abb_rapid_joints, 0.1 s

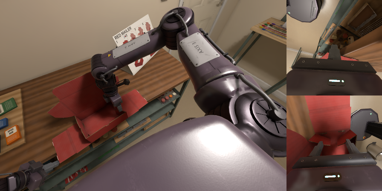R joints 97 23 -117 95 -66 5 68, 469 -94 945, -1 -1 -100, -100 -4 1, 77. L joints 64 81 -106 104 -28 11 45, 386 302 854, 21 -49 -85, 90 44 -3, 0. Torso joints 820. Base. Head -34 56. Camera 110 -37 1519, 47 -32 -83, -56 -83 0
T_ROB_R: MoveAbsJ [96.7,23.5,-116.5,94.5,-66.1,4.6,68.3], vmax, fine, tool0;
T_ROB_R: g_MoveTo 76.6;
T_ROB_L: MoveAbsJ [63.6,81.1,-106.3,104.4,-28.2,10.6,44.7], vmax, fine, tool0;
T_ROB_L: g_MoveTo 0.0;
Set_torso [819.8];
Set_base [0.0,0.0,0.0];
Set_head [-33.9,55.7];

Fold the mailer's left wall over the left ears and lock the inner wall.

T_ROB_R: MoveAbsJ [95.5,23.2,-117.2,93.8,-64.9,3.6,68.2], vmax, fine, tool0;
T_ROB_R: g_MoveTo 77.6;
T_ROB_L: MoveAbsJ [64.3,77.2,-111.1,101.8,-22.5,11.5,46.5], vmax, fine, tool0;
Set_base [0.0,-0.1,0.0];
